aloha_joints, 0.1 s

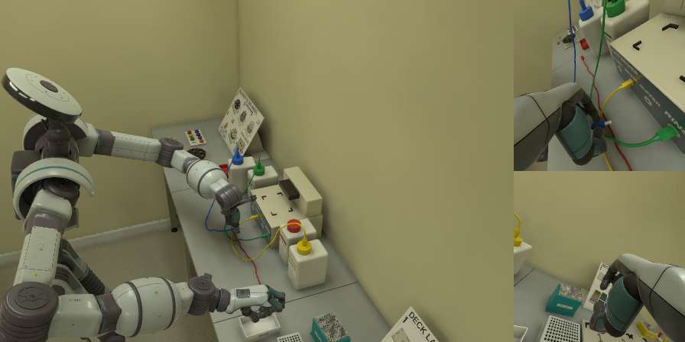R joints 70 101 -82 116 -4 -29 101, 590 -644 242, 52 -14 -84, 82 -21 54, 16, tips 24 33 133, 26 84 135, 8 54 93. L joints 74 14 -80 90 53 -115 163, 645 -52 67, 9 -22 -97, 2 -97 23, 2, tips 24 -41 133, 27 -72 135, 9 -56 78. Torso joints 549. Base. Camera 250 -1488 1394, 27 78 -56, 95 -33 0
[1.295, 0.249, -1.391, 1.568, 0.918, -2.000, 2.848, 0.02, 0.024, -0.041, 0.133, 0.027, -0.072, 0.135, 0.009, -0.056, 0.078, 1.214, 1.757, -1.427, 2.018, -0.071, -0.511, 1.757, 0.13, 0.024, 0.033, 0.133, 0.026, 0.084, 0.135, 0.008, 0.054, 0.093, 0.549, 0.000, 0.000, 0.000]

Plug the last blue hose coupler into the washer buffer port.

[1.277, 0.252, -1.378, 1.553, 0.926, -2.001, 2.894, 0.00, 0.026, -0.058, 0.124, 0.030, -0.055, 0.126, 0.009, -0.056, 0.078, 1.215, 1.758, -1.427, 2.018, -0.072, -0.511, 1.758, 0.13, 0.024, 0.033, 0.133, 0.025, 0.084, 0.135, 0.008, 0.054, 0.093, 0.549, 0.000, 0.000, 0.000]
